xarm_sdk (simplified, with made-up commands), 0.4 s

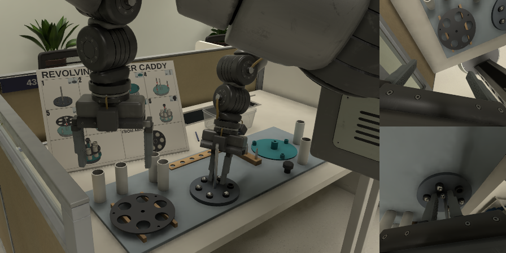R 452 -36 787, -12 32 -94, -94 -34 0, 22. L 451 270 955, 0 0 -100, -71 -71 0, 110. Base. Camera -41 581 1268, 64 -66 -39, -71 -70 3
right.set_servo_cartesian([452.1, -36.1, 786.9, 179.8, 20.1, -70.3])
right.set_gripper_position(167)
left.set_servo_cartesian([450.8, 270.4, 954.6, 179.8, 0.0, -44.9])
left.set_gripper_position(850)
base.move(0.0, 0.0, 0.0)

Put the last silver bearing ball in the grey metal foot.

right.set_servo_cartesian([451.7, -35.4, 784.6, 179.9, 20.1, -70.3])
right.set_gripper_position(67)
left.set_servo_cartesian([450.7, 270.3, 954.6, 179.8, 0.0, -44.9])
